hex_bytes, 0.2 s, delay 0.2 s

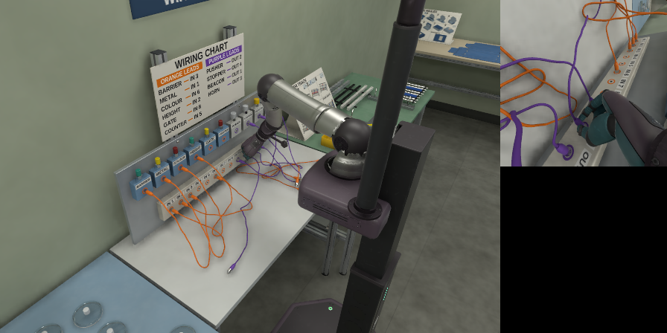R -12 974 1469, -27 75 60, -62 34 -71, 0, tips 12 36 123, 17 57 125, 7 45 62, -10 43 56, -22 42 50. Base. Camera 1055, 0 58 82, 100 0 0

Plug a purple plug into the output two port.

7F77FA809800800800EB28027BD8047FB8448048007FB80F8057F6811800800800800800800
